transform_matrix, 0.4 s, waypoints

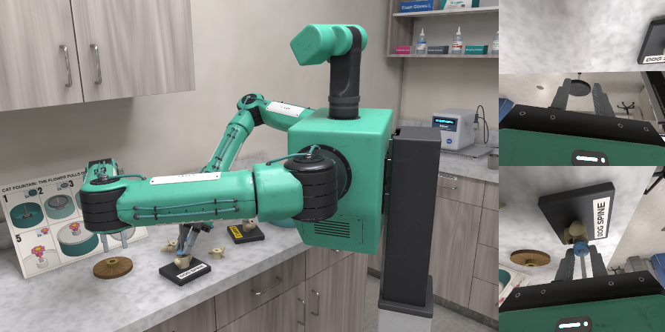R 518 35 82, 22 53 -82, -92 39 0, 26. L 622 205 155, -34 31 -89, -67 -74 0, 38. Base. Camera -117 1036 679, 36 -89 -28, -93 -37 -3
right matrix: -0.318 -0.922 0.222 0.518 -0.756 0.388 0.527 0.035 -0.572 0.000 -0.820 0.082; gripper: 0.026
left matrix: 0.657 -0.674 -0.336 0.622 -0.600 -0.738 0.308 0.205 -0.456 -0.001 -0.890 0.155; gripper: 0.038
base: 0.000 0.000 0.000

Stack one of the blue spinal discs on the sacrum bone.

right matrix: -0.318 -0.922 0.222 0.518 -0.756 0.388 0.527 0.035 -0.572 0.000 -0.820 0.077; gripper: 0.023
left matrix: 0.657 -0.674 -0.336 0.622 -0.600 -0.738 0.309 0.204 -0.457 -0.001 -0.890 0.155
